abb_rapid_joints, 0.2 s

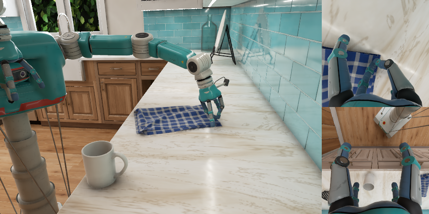R joints 106 28 -70 84 107 -97 -10, 419 1 233, 0 0 -100, 0 100 0, 126, tips 0 -73 123, 72 0 123, 0 72 123, -72 0 123. L joints 67 70 -76 49 -90 60 28, 581 629 34, 29 19 -94, 79 50 35, 0, tips 0 3 123, 75 0 122, 0 -4 122, -81 0 120. Torso joints 479. Camera 1141 -23 401, -77 53 -36, 58 81 -3
T_ROB_R: MoveAbsJ [106.0,27.6,-69.5,83.7,106.9,-97.2,-10.0], vmax, fine, tool0;
T_ROB_R: g_MoveTo 126.1;
T_ROB_R: Set_thumb [0.0,-72.5,123.2];
T_ROB_R: Set_index [72.4,0.0,123.3];
T_ROB_R: Set_middle [0.0,72.4,123.3];
T_ROB_R: Set_ring [-72.4,0.0,123.3];
T_ROB_L: MoveAbsJ [67.4,69.7,-76.5,49.1,-89.6,60.2,27.9], vmax, fine, tool0;
T_ROB_L: g_MoveTo 0.0;
T_ROB_L: Set_thumb [0.0,3.2,122.5];
T_ROB_L: Set_index [75.2,0.0,121.6];
T_ROB_L: Set_middle [0.0,-3.8,122.5];
T_ROB_L: Set_ring [-81.1,0.0,119.9];
Set_torso [478.7];

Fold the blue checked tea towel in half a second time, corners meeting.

T_ROB_L: MoveAbsJ [69.5,71.6,-76.0,50.8,-87.8,66.1,24.3], vmax, fine, tool0;
T_ROB_L: Set_thumb [0.0,9.7,121.0];
T_ROB_L: Set_index [90.7,0.0,112.9];
T_ROB_L: Set_middle [0.0,-7.8,120.0];
T_ROB_L: Set_ring [-92.6,0.0,111.4];
